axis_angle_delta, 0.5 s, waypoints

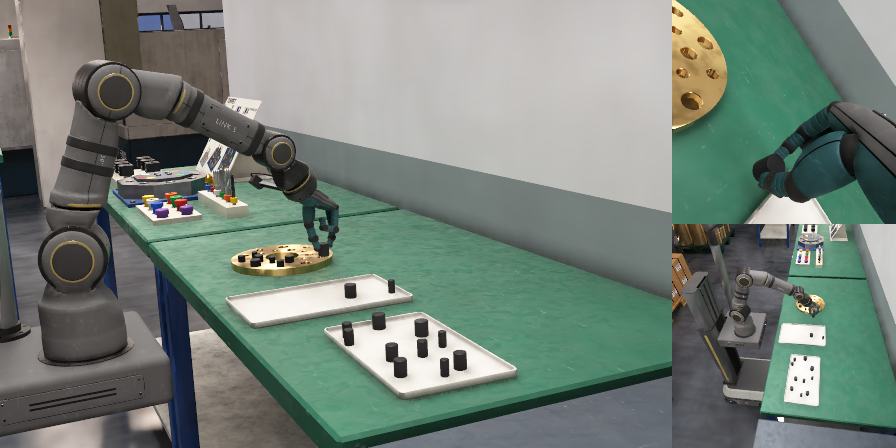R 514 93 75, 0 0 -100, 96 27 0, 7, tips 13 26 105, 13 55 105, 6 36 55. Base. Camera -62 -1412 441, 37 91 -20, 92 -38 -5

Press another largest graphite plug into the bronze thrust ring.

position: 0.3 9.5 -0.8; rotation: 0.05 -0.01 1.00 4.7; gripper: 0.0; thumb: 0.1 0.8 -0.2; index: 0.2 -0.7 -0.2; middle: 0.0 0.0 0.0
